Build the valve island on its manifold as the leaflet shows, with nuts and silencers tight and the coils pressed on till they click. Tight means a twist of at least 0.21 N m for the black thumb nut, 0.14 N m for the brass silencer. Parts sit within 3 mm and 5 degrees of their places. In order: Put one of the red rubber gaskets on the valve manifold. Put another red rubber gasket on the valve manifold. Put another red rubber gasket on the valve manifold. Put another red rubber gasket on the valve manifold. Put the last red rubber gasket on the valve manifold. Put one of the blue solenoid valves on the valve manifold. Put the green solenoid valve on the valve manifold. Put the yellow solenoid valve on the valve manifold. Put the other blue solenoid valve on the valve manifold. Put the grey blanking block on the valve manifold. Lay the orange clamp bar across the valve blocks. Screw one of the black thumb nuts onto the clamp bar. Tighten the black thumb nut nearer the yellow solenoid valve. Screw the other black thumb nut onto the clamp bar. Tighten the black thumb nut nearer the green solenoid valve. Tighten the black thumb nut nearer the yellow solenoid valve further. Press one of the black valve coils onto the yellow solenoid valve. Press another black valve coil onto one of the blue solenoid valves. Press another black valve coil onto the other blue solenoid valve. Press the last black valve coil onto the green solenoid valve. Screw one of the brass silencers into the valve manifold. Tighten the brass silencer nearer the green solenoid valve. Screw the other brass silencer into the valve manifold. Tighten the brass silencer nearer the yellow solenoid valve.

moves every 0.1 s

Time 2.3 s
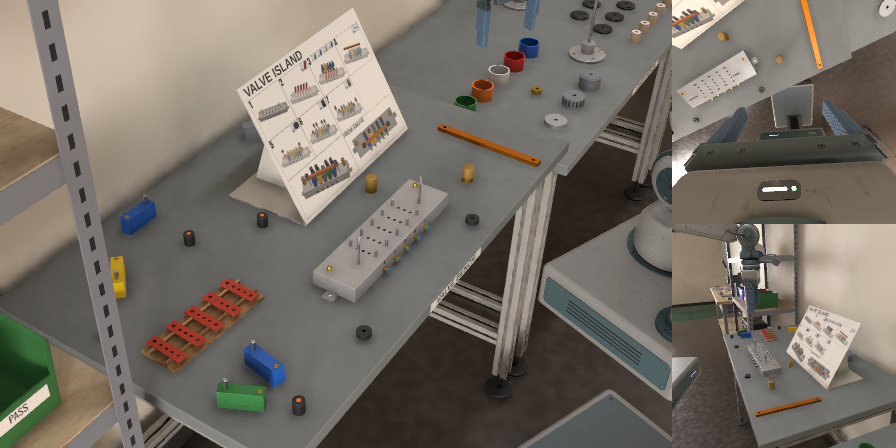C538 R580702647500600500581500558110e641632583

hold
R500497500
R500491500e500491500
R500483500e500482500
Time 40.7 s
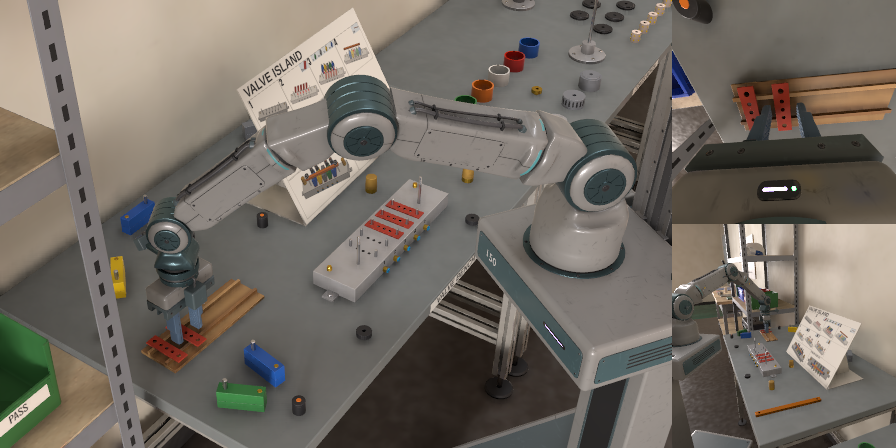C538 R438785535500600500560499580036e510676533

R500500500500500501464
R500500500
hold
hold
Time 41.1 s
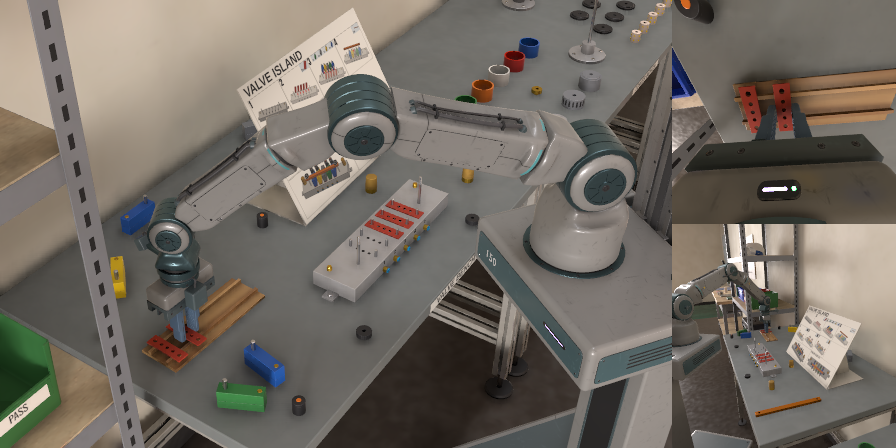C538 R438785535499600500560500580021e510675533

hold
hold
R503491503
R507483508
R518480521
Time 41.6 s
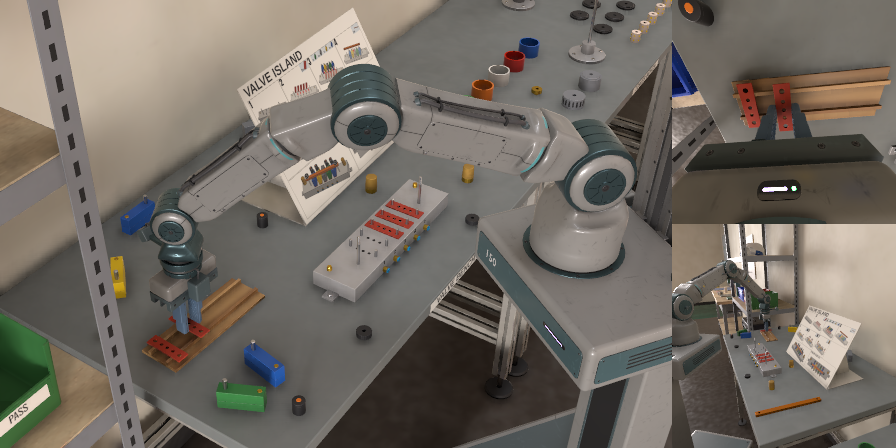C538 R440781538499600500560500580021e511672534

R530484533
R537486543500499499500
R540488546
R542489548500499499500
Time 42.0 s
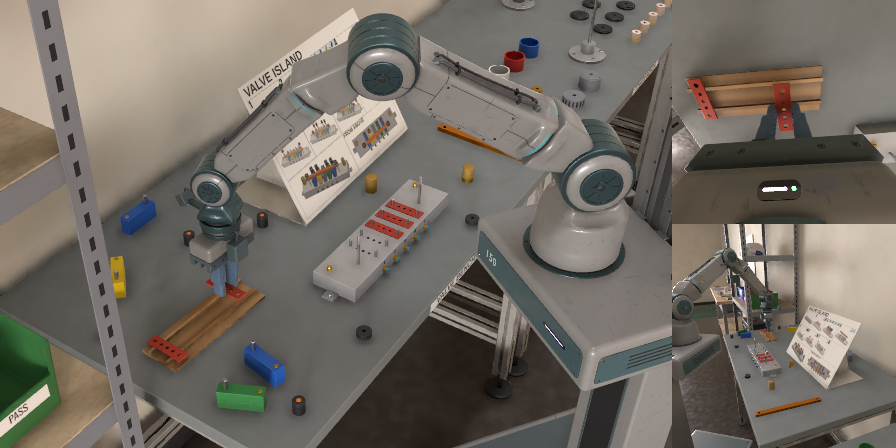C538 R456775556500600500559500581021e517657542

R542489548
R542489547500499500500
R543490546
R546490543500499499500
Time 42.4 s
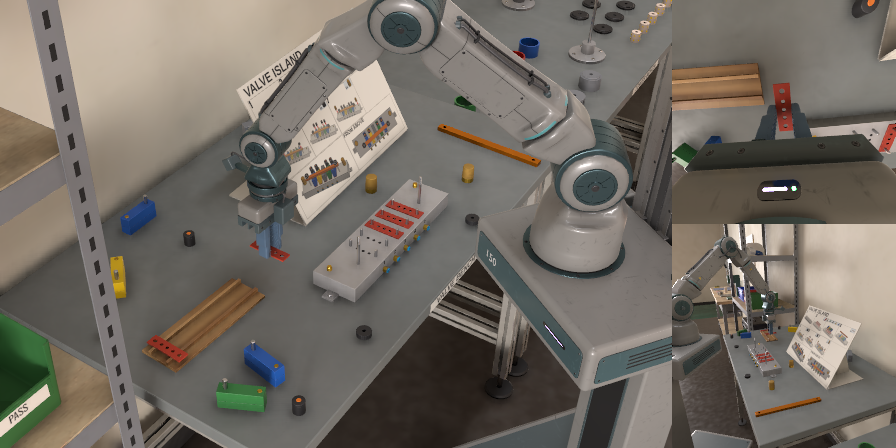C538 R472771573499600500558500582021e526645555

R549491540500499499500
R552493535
R556495529500499500500
R559497521
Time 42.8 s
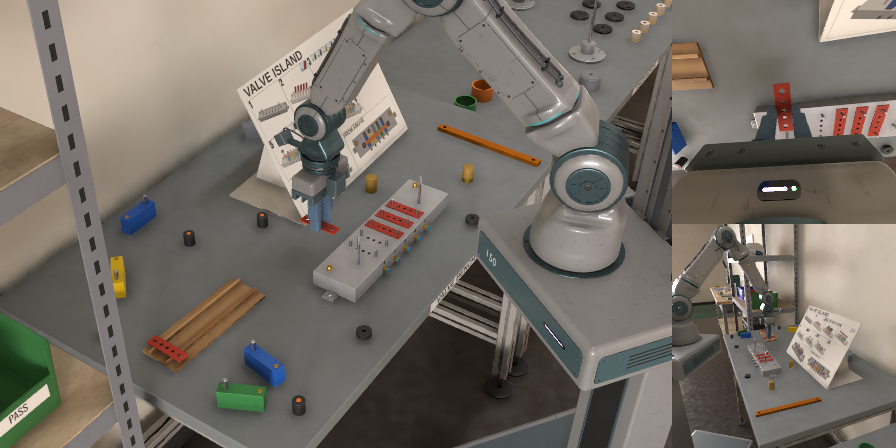C538 R497768590499600500556501583021e537636565

R560499514500499499500
R554503509500499499500
R543508506
R525512504
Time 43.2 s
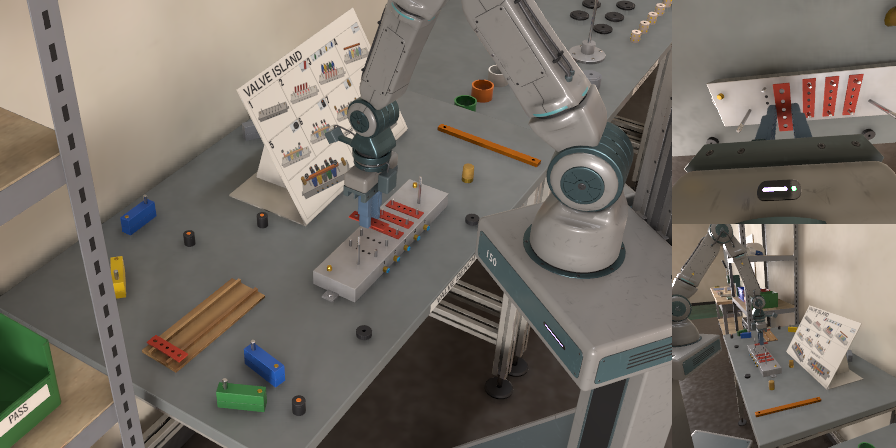C538 R517769593500600500556500583021e546630572

R510514502500499500500
R502511500
R501506500
R500502500
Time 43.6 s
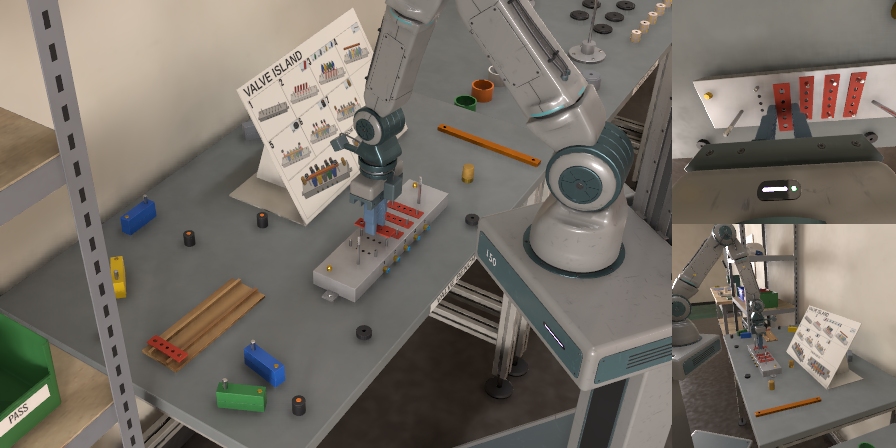C538 R520774593500600500555500584021e545633575

hold
hold
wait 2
R500502499500501500500
R500505498
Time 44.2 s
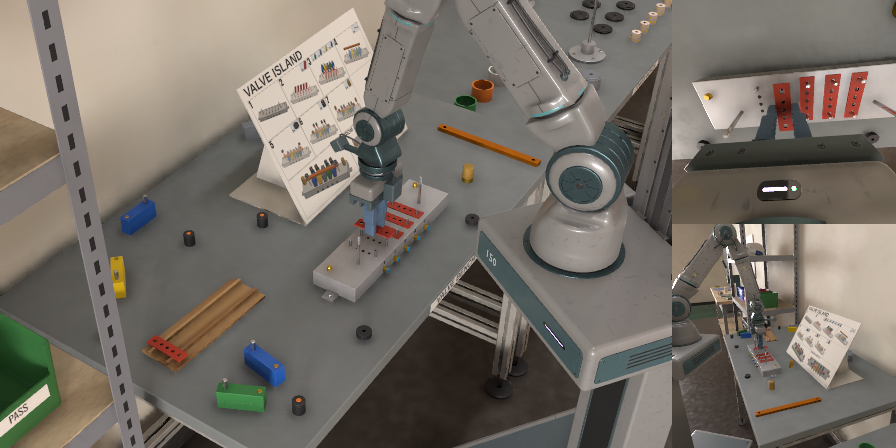C538 R520774593500600500555500583021e544633575

R500507499
R500508500
R500508500
R500508500
